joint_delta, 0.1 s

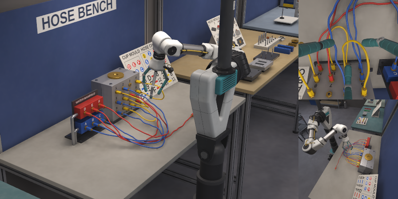R joints 66 62 -60 133 75 -100 5, 502 -261 201, 21 -1 -98, 50 86 9, 60, tips 0 -37 200, 32 18 199, -32 18 199. Torso joints 427. Base. Camera -831 1565 1159, 54 -74 -40, -80 -60 0

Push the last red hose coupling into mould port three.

R467601519513505531522501t500500500i501501500m499501500 B500500500
